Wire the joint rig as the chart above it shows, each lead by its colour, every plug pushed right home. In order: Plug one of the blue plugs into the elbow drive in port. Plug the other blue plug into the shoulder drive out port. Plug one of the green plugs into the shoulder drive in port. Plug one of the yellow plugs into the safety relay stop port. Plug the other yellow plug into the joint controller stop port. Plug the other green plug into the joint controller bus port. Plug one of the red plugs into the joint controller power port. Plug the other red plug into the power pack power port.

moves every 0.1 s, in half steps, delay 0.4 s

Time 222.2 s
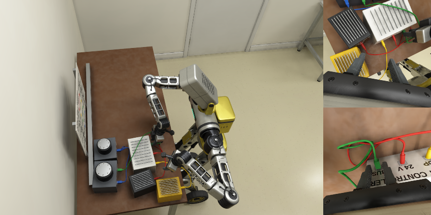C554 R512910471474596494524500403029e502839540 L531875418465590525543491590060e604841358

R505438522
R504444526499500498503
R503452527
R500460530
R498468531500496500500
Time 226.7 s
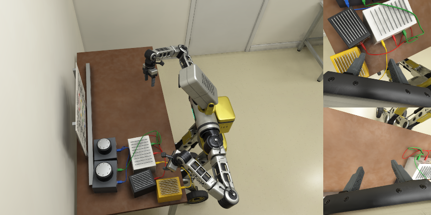C554 R503865561499597478556482419070e557839614 L531875418465590525543491590060e604841358

hold
hold
hold
hold
hold
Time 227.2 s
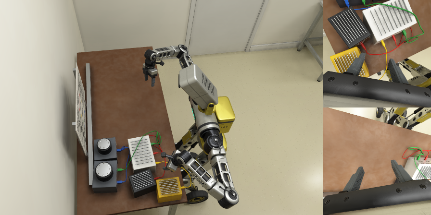C554 R503865561499597478556482419070e557839614 L531875418465590525543491590060e604841358

done
